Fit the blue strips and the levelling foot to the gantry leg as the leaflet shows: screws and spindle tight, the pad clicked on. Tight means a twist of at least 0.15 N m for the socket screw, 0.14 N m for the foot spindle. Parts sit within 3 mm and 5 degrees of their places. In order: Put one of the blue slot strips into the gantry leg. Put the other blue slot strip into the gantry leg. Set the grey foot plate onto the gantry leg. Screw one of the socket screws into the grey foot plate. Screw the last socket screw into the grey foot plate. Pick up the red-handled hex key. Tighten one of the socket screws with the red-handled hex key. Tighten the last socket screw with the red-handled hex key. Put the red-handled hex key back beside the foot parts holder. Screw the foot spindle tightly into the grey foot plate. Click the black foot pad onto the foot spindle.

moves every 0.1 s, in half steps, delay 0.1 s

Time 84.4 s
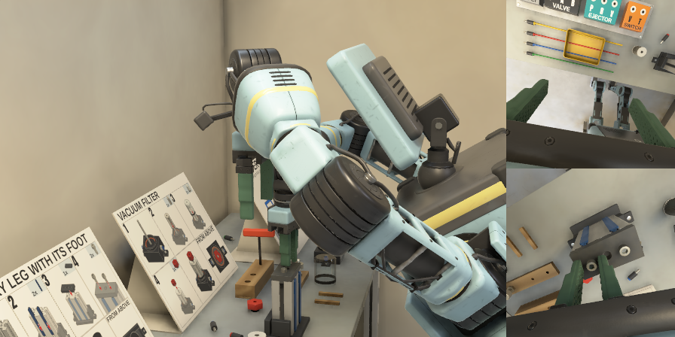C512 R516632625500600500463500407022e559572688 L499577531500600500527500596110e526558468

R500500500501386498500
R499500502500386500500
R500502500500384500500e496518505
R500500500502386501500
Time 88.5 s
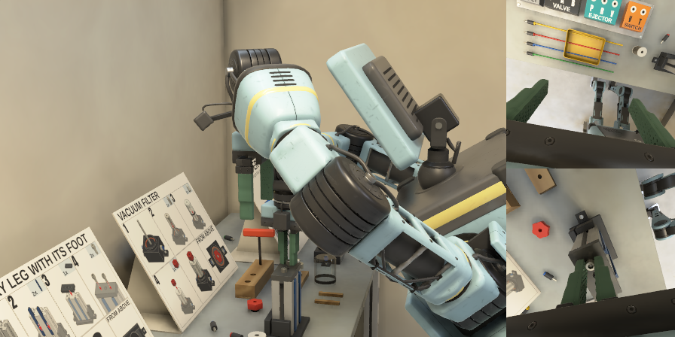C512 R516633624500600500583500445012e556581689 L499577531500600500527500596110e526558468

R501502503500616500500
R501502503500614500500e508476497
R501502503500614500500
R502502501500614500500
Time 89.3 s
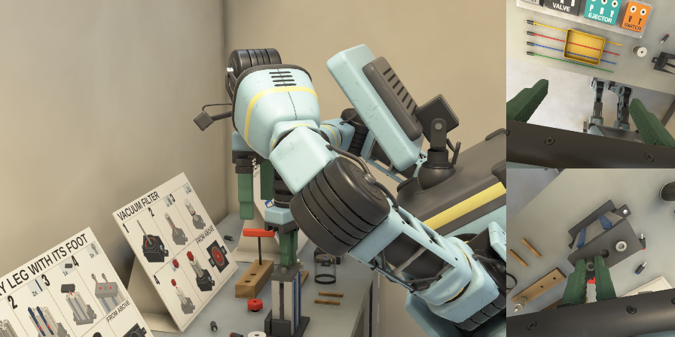C512 R516633624500600500439500421012e559571687 L499577531500600500527500596110e526559468

R502502501500610500500
R501502503500588500500
R501502503499560502515
R501502503500532500509
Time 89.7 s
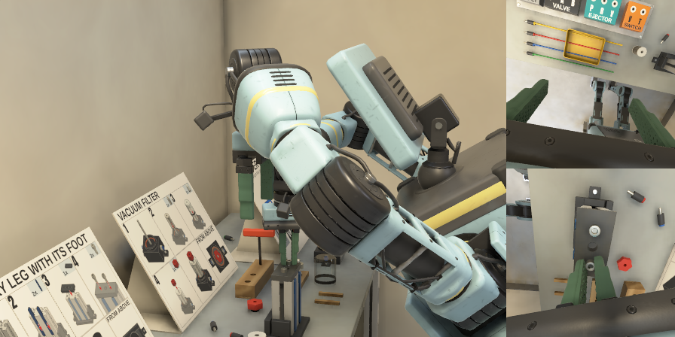C512 R516633624500600500400500500012e561566685 L499577531500600500527500596110e526558468

hold
hold
R499498497499494502500
R499498497499476502500
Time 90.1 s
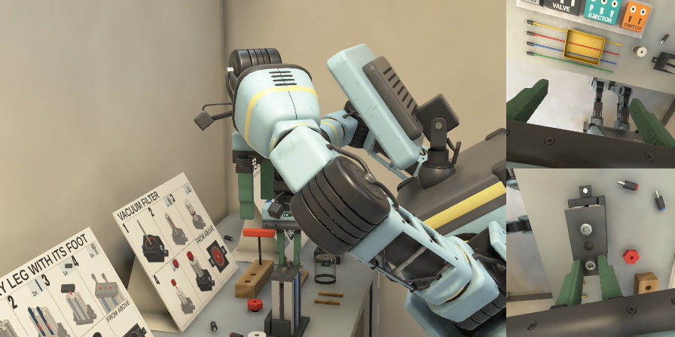C512 R516633625500600500401500514021e561566685 L499577531500600500527500596110e526558468

R500500500500454500500
R499500502501424498500e496512505
R500500500501398498500
R501500498500388500500
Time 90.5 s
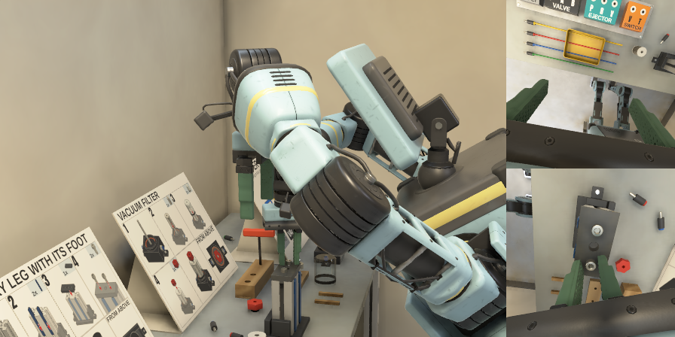C512 R516633625500600500402500478021e560567686 L500577531500600500527500596110e526558468

R500500500502386501500
R500500500502384501500e495520507
R500500500500384500500
R500500500501386498500
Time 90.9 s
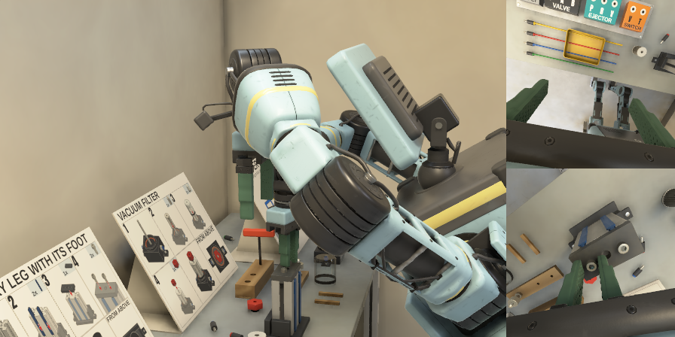C512 R516633625500600500454500411021e559573688 L499577531500600500527500596110e526558468

R500502500500386500500e496518505
R500502500500386500500
R500500500500386500500
R500500500502384501500e493520501
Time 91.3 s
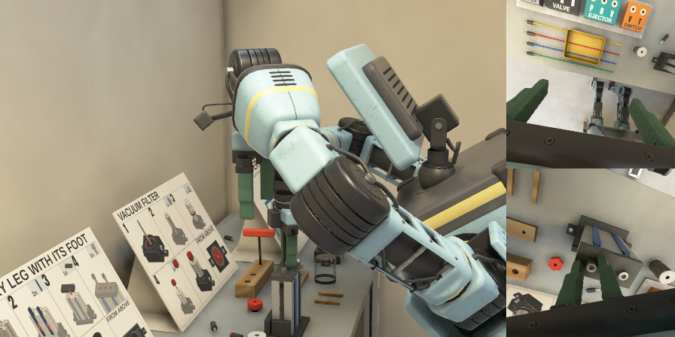C512 R516633625500600500539500408021e558577689 L499577531500600500527500596110e526558468

R498500499502384501500
R501500498501384498500e497514503
R500500500501386498500
R500498500500386500500
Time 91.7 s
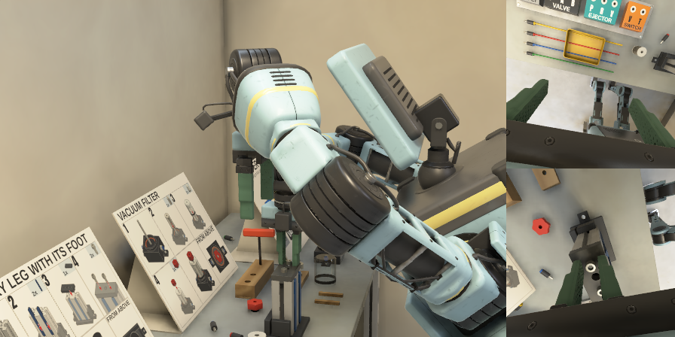C512 R516633624500600500596500472021e556582689 L499577531500600500527500596110e526558468

R500500500500386500500e496514500
R500502500502386501500
R500500500502384501500
R500500500501384498500
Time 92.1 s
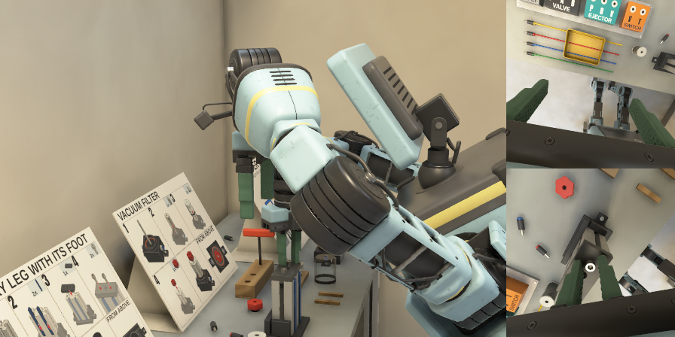C512 R516633625500600500589500546021e555585690 L500577531500600500527500596110e526558468

R500500500501386498500e497512501
R500502500500386500500
R501500498502384501500
R500500500502386501500e496510498
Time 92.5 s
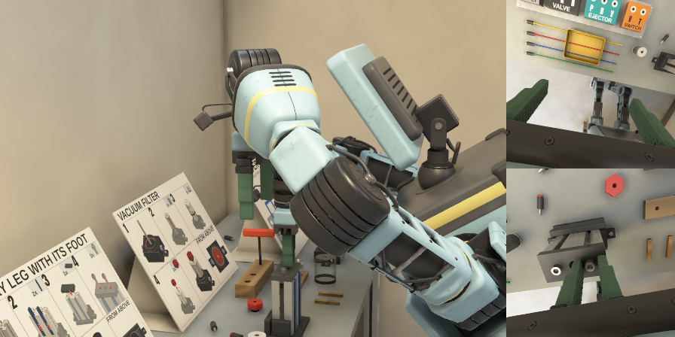C512 R516633625500600500509500600021e555589690 L499577531500600500527500596110e526559468

R498500499500390500500
R500500500500412500500
R500500500502440501479
R500500500502468501500
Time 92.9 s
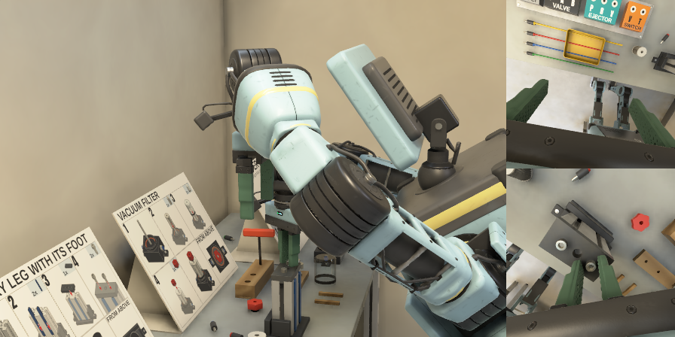C512 R516633624500600499435500576021e554592690 L499577531500600500527500596110e526559468

hold
hold
hold
hold
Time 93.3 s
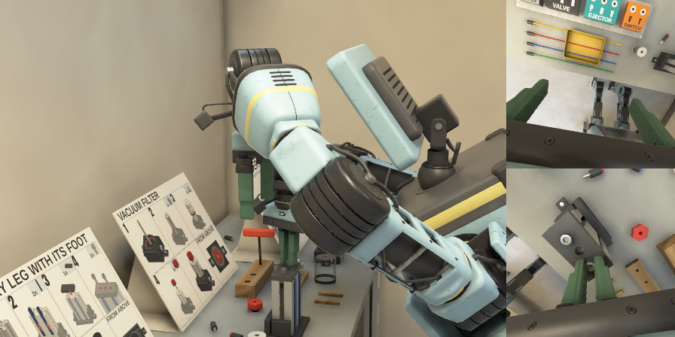C512 R516633625499600500425500566012e554592690 L499577531500600500527500596110e526558468

R500500500500522500500
R500500500498548499500
R500500500498578499500e503486499
R500500500500602500500
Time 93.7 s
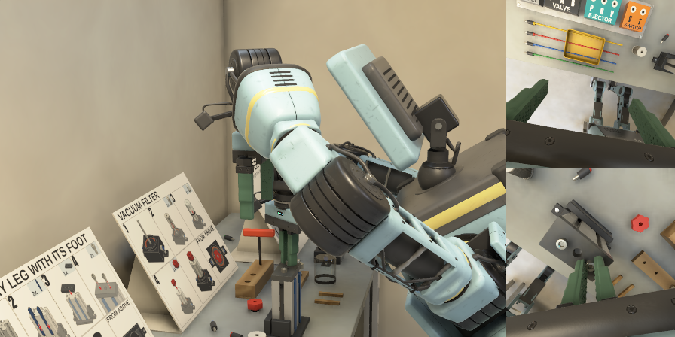C512 R516633625500600500445500583012e554592690 L499577531500600500527500596110e526558468

R500500500500612500500
R500500500498614499500e504482500
R500500500497616501500
R500500500499616502500
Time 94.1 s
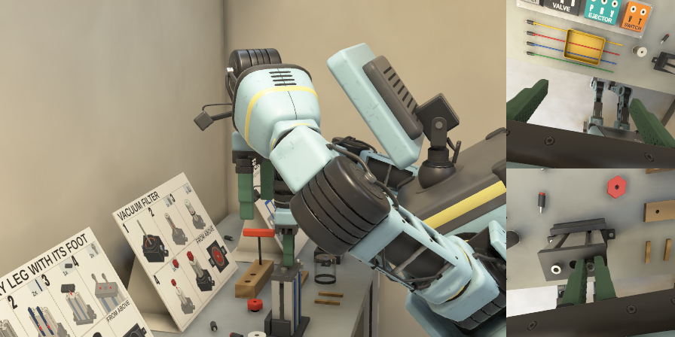C512 R516633624500600500526500596012e554588690 L499577531500600500527500596110e526558468

R500500500498616499500e504484500
R500500500498614499500
R500502500499614502500
R500502500499614502500e508480501
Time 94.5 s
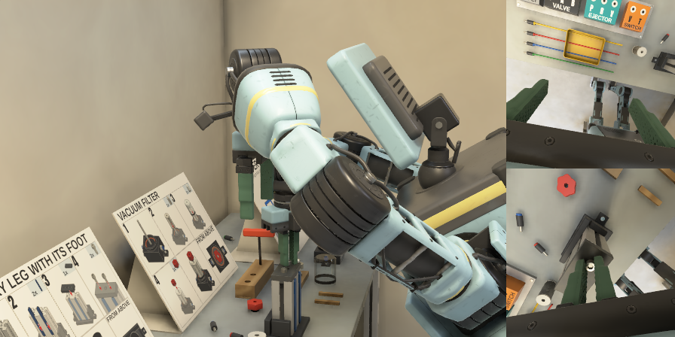C512 R516633624500600500591500541012e555585690 L500577531500600500527500596110e526558468

R502502501500616500500
R502502501500616500500
R502502501500614500500
R502502501498614499500e505482498
